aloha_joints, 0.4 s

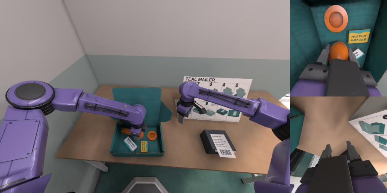R joints 102 52 76 108 -45 -115 47, 459 -228 107, -12 -13 -98, 71 -70 0, 51. L joints 112 23 58 116 -59 -73 0, 388 43 37, -1 0 -100, -97 25 1, 54. Torso joints 694. Base. Head 1 45. Camera 132 1 613, 71 1 -70, 1 -100 0
[1.956, 0.401, 1.021, 2.021, -1.033, -1.271, 0.003, 0.57, 1.785, 0.910, 1.329, 1.888, -0.779, -2.005, 0.825, 0.55, 0.694, 0.000, 0.000, 0.000, 0.012, 0.781]

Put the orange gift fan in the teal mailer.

[1.939, 0.391, 1.004, 2.019, -1.075, -1.246, 0.013, 0.70, 1.785, 0.910, 1.329, 1.888, -0.779, -2.005, 0.825, 0.55, 0.694, 0.000, 0.000, 0.000, 0.012, 0.780]
